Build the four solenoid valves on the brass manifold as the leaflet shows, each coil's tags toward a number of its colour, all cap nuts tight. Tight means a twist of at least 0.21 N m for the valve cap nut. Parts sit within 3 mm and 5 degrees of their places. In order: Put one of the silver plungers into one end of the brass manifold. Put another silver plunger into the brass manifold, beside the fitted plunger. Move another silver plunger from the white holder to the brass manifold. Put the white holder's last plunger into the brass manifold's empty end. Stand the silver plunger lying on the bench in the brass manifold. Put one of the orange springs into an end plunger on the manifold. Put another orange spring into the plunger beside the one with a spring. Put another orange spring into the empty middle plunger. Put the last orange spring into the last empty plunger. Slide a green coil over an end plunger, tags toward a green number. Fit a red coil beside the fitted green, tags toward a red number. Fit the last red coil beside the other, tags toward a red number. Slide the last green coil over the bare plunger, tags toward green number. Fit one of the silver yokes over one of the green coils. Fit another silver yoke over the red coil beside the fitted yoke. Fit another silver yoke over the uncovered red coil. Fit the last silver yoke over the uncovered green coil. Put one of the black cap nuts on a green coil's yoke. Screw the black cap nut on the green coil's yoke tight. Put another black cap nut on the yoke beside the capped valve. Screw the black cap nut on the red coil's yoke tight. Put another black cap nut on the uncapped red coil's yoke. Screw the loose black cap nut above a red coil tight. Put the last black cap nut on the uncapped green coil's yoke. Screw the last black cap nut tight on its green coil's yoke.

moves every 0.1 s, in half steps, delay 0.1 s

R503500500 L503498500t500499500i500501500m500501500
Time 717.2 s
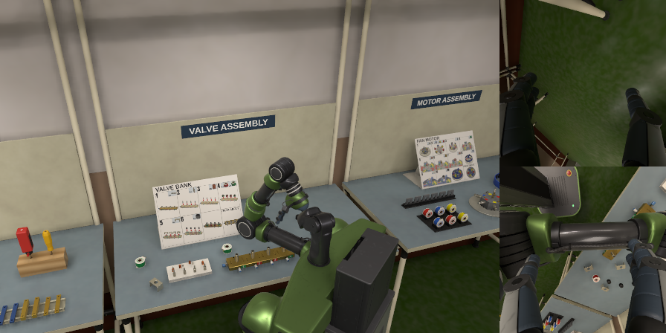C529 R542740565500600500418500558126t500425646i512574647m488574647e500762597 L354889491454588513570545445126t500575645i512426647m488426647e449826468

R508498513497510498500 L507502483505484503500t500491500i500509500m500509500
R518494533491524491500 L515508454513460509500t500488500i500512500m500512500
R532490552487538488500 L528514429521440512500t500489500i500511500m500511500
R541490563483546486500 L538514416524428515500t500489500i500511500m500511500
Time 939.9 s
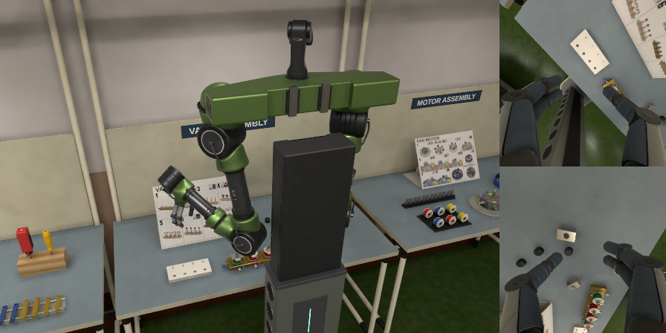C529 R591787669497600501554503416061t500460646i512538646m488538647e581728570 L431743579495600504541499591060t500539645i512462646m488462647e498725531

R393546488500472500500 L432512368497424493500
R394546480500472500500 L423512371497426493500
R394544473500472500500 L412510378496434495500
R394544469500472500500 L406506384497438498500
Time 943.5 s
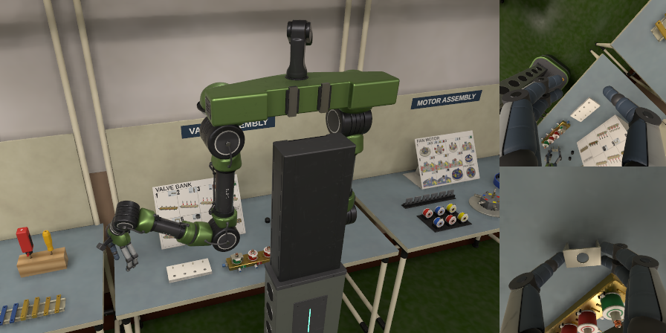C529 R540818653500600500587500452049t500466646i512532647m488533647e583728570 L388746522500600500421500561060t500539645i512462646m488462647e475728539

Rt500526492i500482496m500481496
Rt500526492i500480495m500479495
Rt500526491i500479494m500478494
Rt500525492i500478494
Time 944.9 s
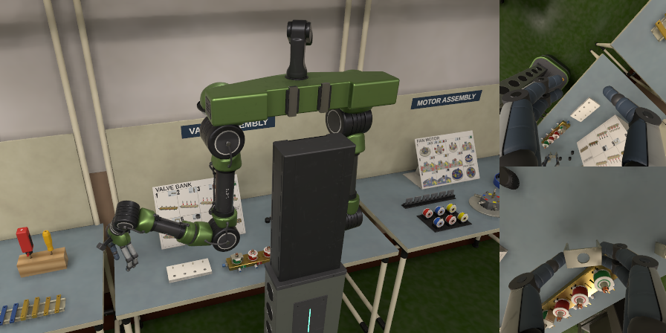C529 R534802646501600506595500467046t500469645i512532646m488532647e588727562 L388746522500600499421500561060t500539645i512462646m488462647e475728539

R405484378516440499500
R405496378516440502500
R406502381515444503500
R410506384512450504500
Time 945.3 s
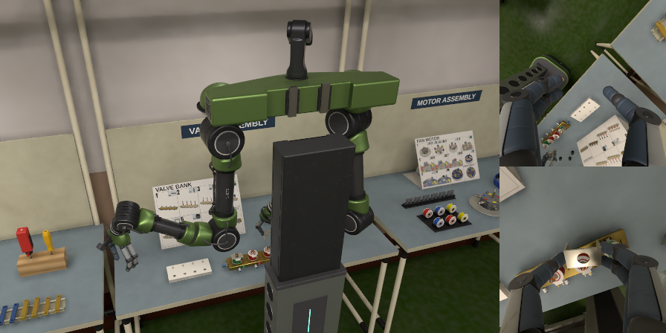C529 R517797626500599517600499503046t500469645i512532646m488532647e597726559 L388746522500600500421500561060t500539645i512462646m488462647e475728539

R425516405509460504500
R446526432507472505500
R471526462
R488518482500494503500
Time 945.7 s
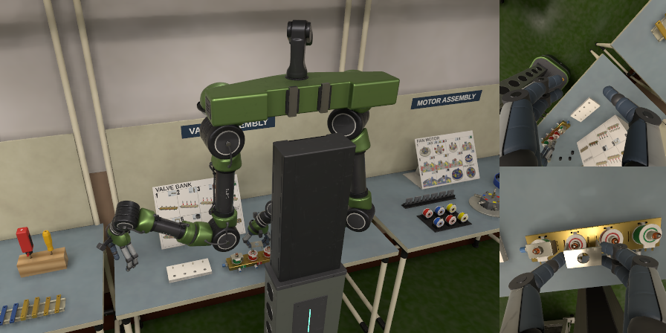C529 R504799609494597523596499528046t500469645i512532646m488532647e600726565 L388746522500600500421500561060t500539645i512462646m488462647e475728539

R498510496
hold
hold
hold
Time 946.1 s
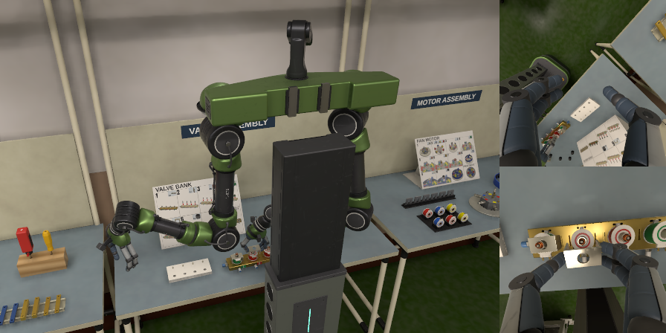C529 R502802607492597523595500531046t500469645i512532646m488532647e600726566 L388746522500600500421500561060t500539645i512462646m488462647e475728539

hold
R500502503498500499500
R499506504
R499508509
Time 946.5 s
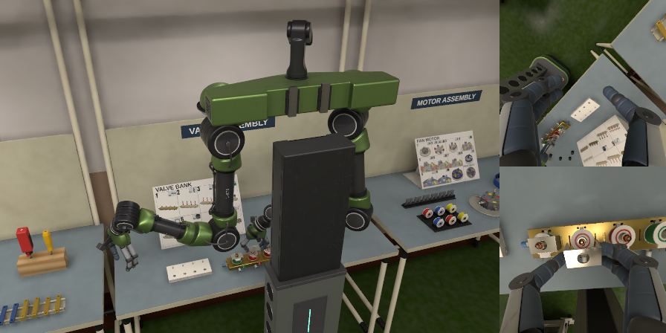C529 R502802607492597523595500531046t500469645i512532646m488532647e599726566 L388746522500600500421500561060t500539645i512462646m488462647e475728539

R499510509
R499510509498502499500
R500510507
R500510507
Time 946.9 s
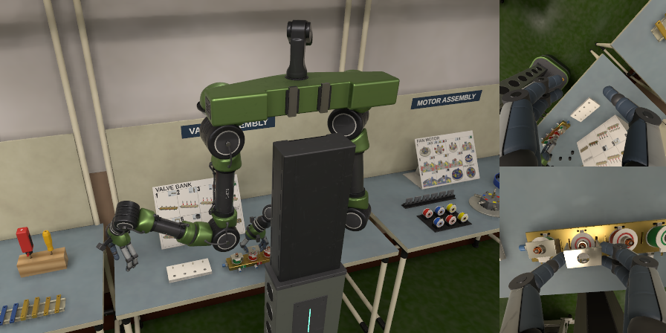C529 R501804609493597522595500530046t500469645i512532646m488532647e597727566 L388746522500600500421500561060t500539645i512462646m488462647e475728539

R499510509499502502500
R497508508
R497508508
R500510507498500499500
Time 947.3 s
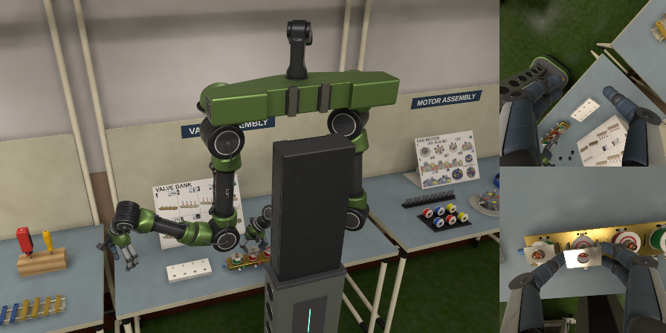C529 R501806610493597521596501529046t500469645i512532646m488532647e596727567 L388746522500600500421500561060t500539645i512462646m488462647e475728539

R500510507
R501510506
R502510501
R504510498
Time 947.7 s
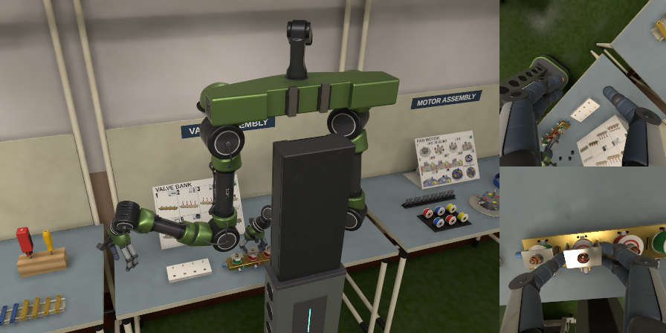C529 R500808611494598521596500529046t500469645i512532646m488532647e594727567 L388746522500600500421500561060t500539645i512462646m488462647e475728539

R506510499
R504506501
R502504504
R501504506
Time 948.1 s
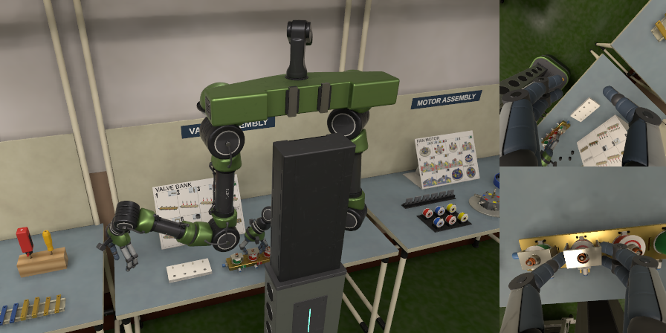C529 R501809611493598521596500529046t500469645i512532646m488532646e594727567 L388746522500600500421500561060t500539645i512462646m488462647e475728539

R500506507
R498506506496502499500
R499506504492502497500
R498502506486500495500
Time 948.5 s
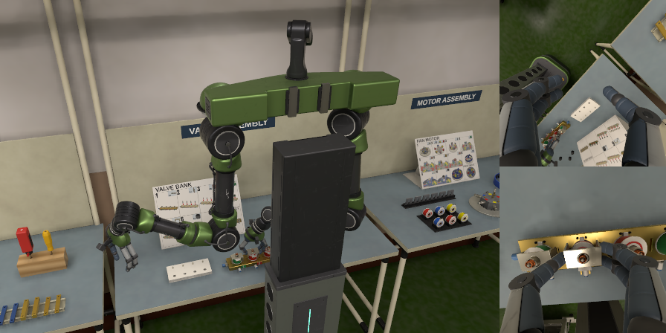C529 R500810612494598519596500529046t500469645i512532646m488532646e593727568 L388746522500600500421500561060t500539645i512462646m488462647e475728539

R501500506480500493500
R501502506476500493500
R502504504476500493500
R502506501480500493500
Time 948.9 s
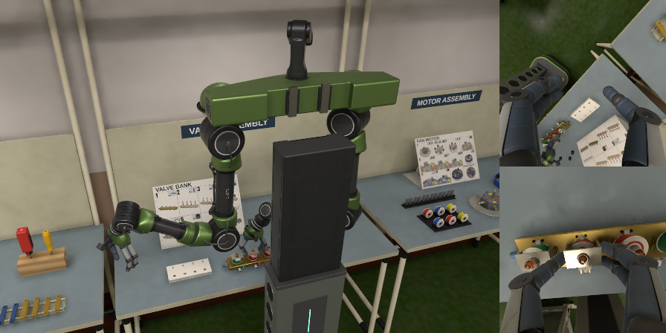C529 R500811612498600507596500529046t500469645i512532646m488532646e589728569 L388746522500600500421500561060t500539645i512462646m488462647e475728539

R502506501482500494500
R503506500
R503508500
hold
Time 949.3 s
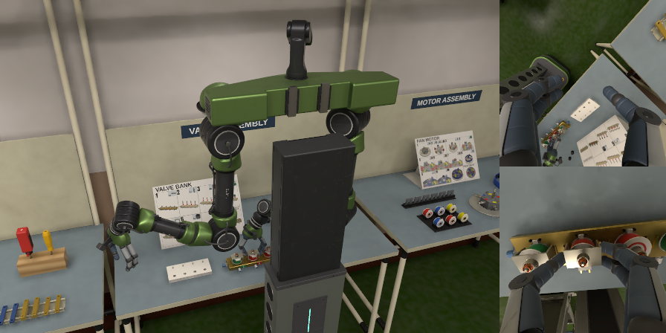C529 R500812612501600498596500529046t500469645i512532646m488532646e584728572 L388746522500600500421500561060t500539645i512462646m488462647e475728539

hold
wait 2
R502500501
hold
Rt500524493i500478494
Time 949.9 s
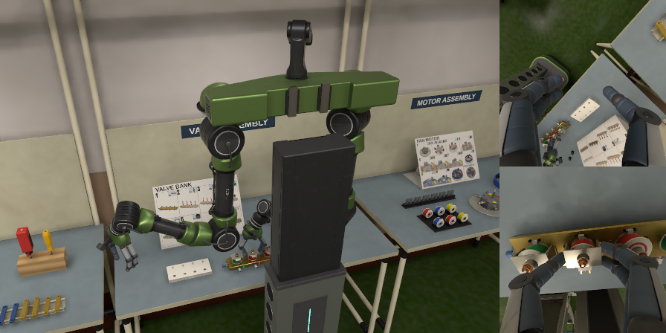C529 R500812612501600498596500529046t500469645i512532646m488532646e584728572 L388746522500600500421500561060t500539645i512462646m488462647e475728539

hold
Rt500522494i500480494m500480494
Rt500510498i500491498m500491498
Rt500499500i500501500m500501500
Rt500499500i500502500m500502500
Rt500498500i500503500m500503500
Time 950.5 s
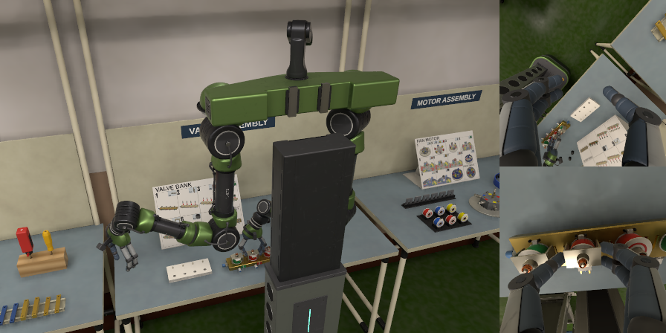C529 R500812612501600498596500529050t500466645i512534646m488534646e584728572 L388746522500600500421500561060t500539645i512462646m488462647e475728539

Rt500497500i500504500m500504500
Rt500495500i500505500m500505500
Rt500495500m500503500
Ri500502500
hold
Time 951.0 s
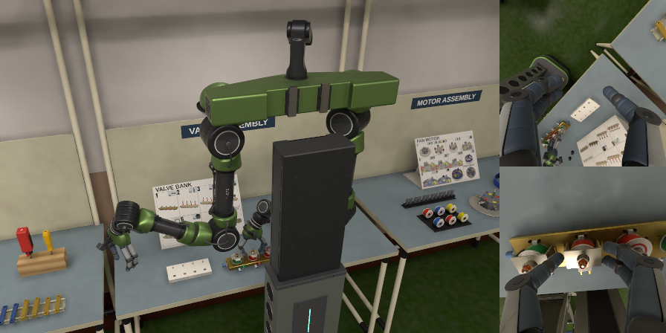C529 R500812612501600498596500529059t500462645i512538646m488538646e584728572 L388746522500600500421500561060t500539645i512462646m488462647e475728539

hold
R502494497t500499501
R502488497
R504478498
R503466500
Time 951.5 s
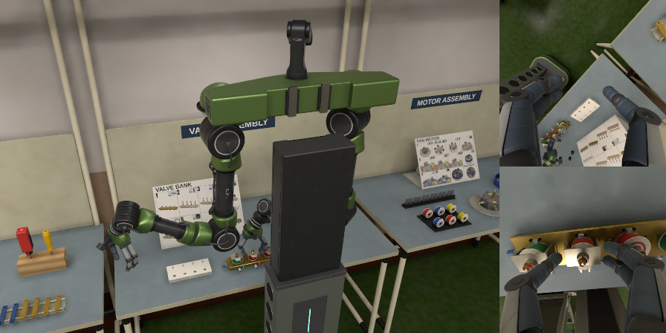C529 R500811612501600497596500529061t500460646i512538646m488538646e584728572 L388746522500600500421500561060t500539645i512462646m488462647e475728539

R517454510500508500500
R536444526500518500500
R567454550500532500500
R597474574500544500500
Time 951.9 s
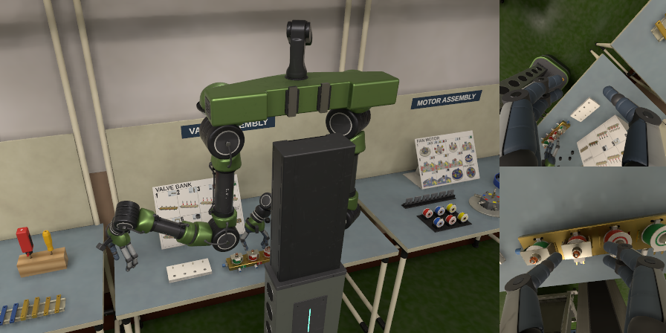C529 R506802616500600497598500520061t500460646i512538646m488538646e589728568 L388746522500600500421500561060t500539645i512462646m488462647e475728539

R620492590501556498500
R628498596501562498500
R631500599503568500500
R630502600504572498500
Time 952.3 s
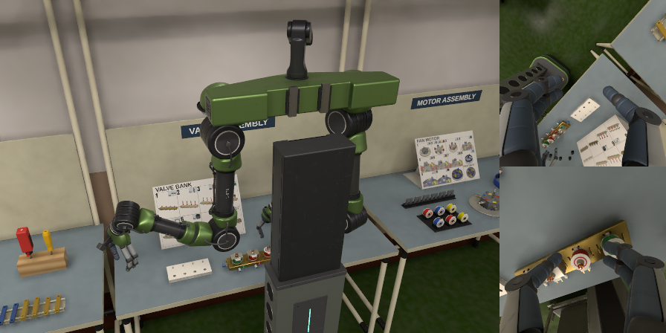C529 R524801630499600497599500489061t500460646i512538646m488538646e591727562 L388746522500600500421500561060t500539645i512462646m488462647e475728539

R628502599504574498500
R627500601502576497500
R628500599502576497500
R629500602502574497500
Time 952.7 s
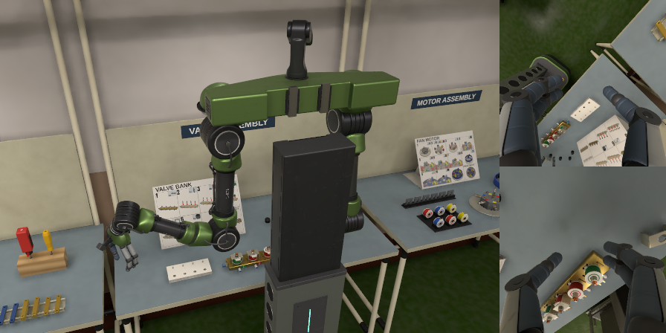C529 R546801648498600498584500446061t500460646i512538646m488538646e587727559 L388746522500600500421500561060t500539645i512462646m488462647e475728539

R629500602502572497500
R629502602502570497500
R626512600502564497500
R622524594502558497500
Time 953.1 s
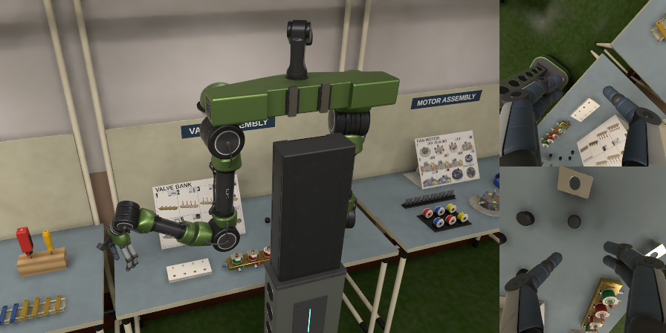C529 R572802668498600499550500413061t500460646i512538646m488538646e582728569 L388746522500600500421500561060t500539645i512462646m488462647e475728539

R597542574501546496500
R564560548501536496500
R533554523501522496500
R514534508
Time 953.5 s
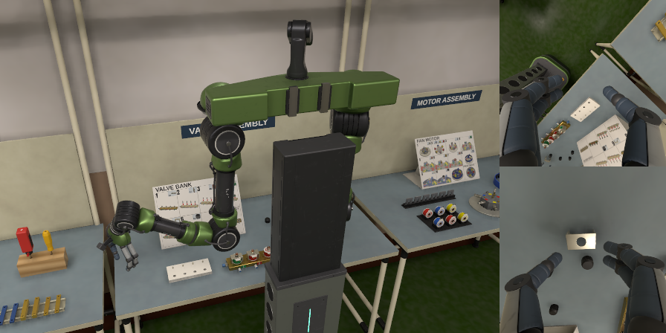C529 R584809678499600499529499404061t500460646i512538646m488538646e583728578 L388746522500600500421500561060t500539645i512462646m488462647e474728539

R506514502
hold
hold
hold
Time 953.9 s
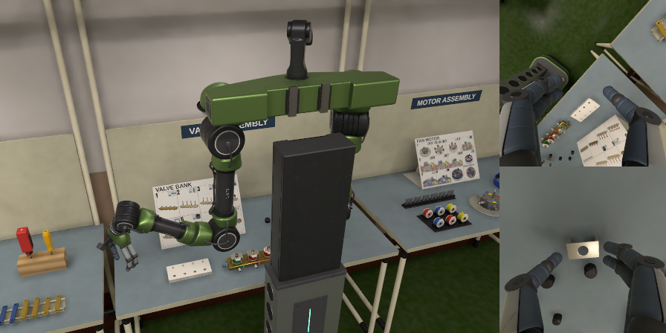C529 R586812679500600500526500404061t500460646i512538646m488538646e583728581 L388746522500600500421500561060t500539645i512462646m488462647e475728539

R501516498502500501500
R503532500
R503534500
R503522500
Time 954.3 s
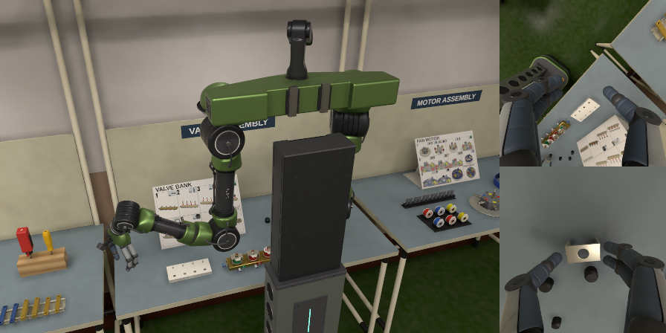C529 R586816679500600500526500404061t500460646i512538646m488538646e583728582 L388746522500600500421500561060t500539645i512462646m488462647e475728539

hold
hold
hold
Rt500504499i500496500m500496500
Rt500505499i500495500m500495500
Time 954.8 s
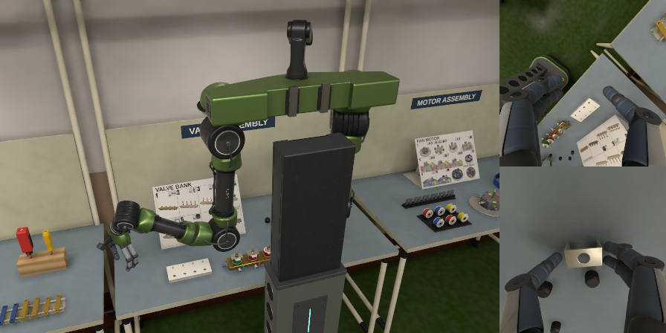C529 R586818679500600500526500404061t500460646i512538646m488538646e583728583 L388746522500600500421500561060t500539645i512462646m488462647e475728539

Rt500505500
Rt500505500i500495500m500495500
Rt500505500i500495500m500495500
Rt500500501m500499500
Rt500509498i500494499m500494499
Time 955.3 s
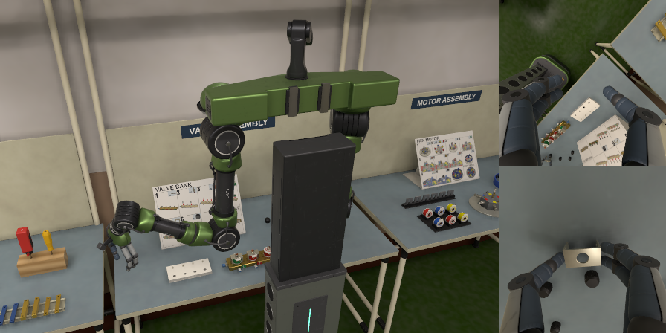C529 R586818679500600500526500404049t500466645i512533646m488533647e583728583 L388746522500600500421500561060t500539645i512462646m488462647e475728539

Rt500519495i500487497m500487497
Rt500528491i500481495m500480495
Rt500525492
Rt500525492i500479495m500478495
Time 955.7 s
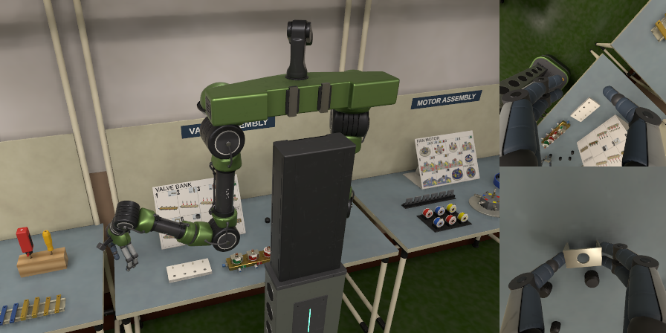C529 R586818679500600500526500404046t500469645i512532646m488532646e583728583 L388746522500600500421500561060t500539645i512462646m488462647e475728539

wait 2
R503490500
R501476498
R496450492501490498500
R487424483502478497500
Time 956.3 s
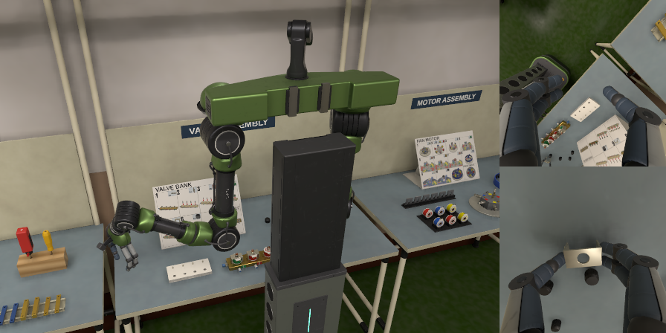C529 R586815679500600500527500404046t500469645i512532646m488532647e583728582 L388746522500600500421500561060t500539645i512462646m488462647e475728539

R467406464502464494500
R446404442502452494500
R425426419503442492500
R411452404505434493500
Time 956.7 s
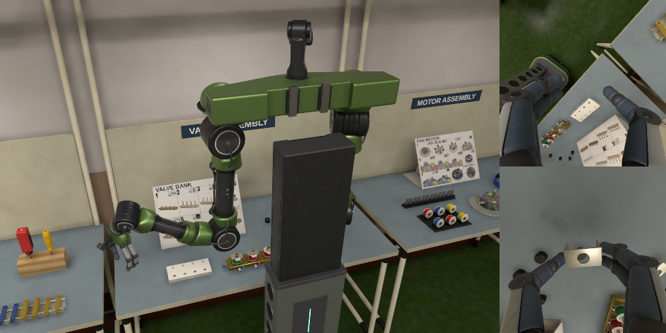C529 R579800672503600502548500412046t500469645i512532646m488532647e582728572 L388746522500600499421500561060t500539645i512462646m488462647e475728539

R400478396506428492500
R395494396507426493500
R395502396508424496500
R397502397508424496500
